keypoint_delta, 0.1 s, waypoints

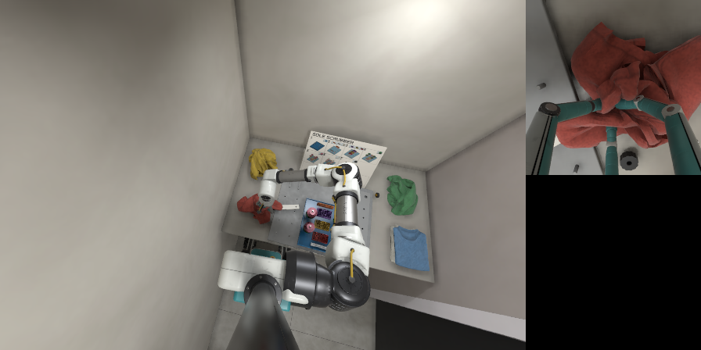R 17 1219 327, 0 100 0, -51 0 86, 11, tips 0 -11 201, 8 5 200, -14 5 201. Base. Camera 2033, 0 92 40, 100 0 0

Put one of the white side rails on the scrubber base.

R501502500493500509503500491t500505499i499499500m508498498 B500499500
